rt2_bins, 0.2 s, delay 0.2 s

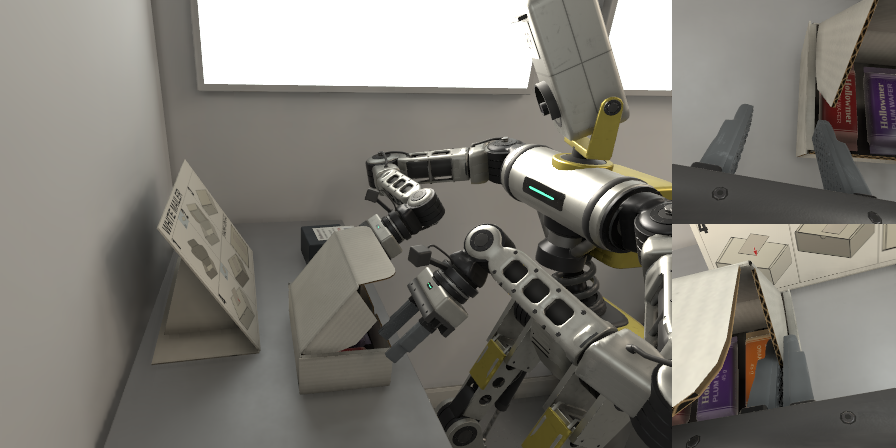R 477 -92 119, 82 -4 -57, -4 -100 1, 2. L 455 160 113, 67 -3 -74, -15 -98 -9, 52. Base. Camera 677 694 551, -21 -90 -39, -98 22 3

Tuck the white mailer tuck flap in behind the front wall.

0 128 128 128 128 128 128 255 128 129 145 133 133 100 133 128 128 128
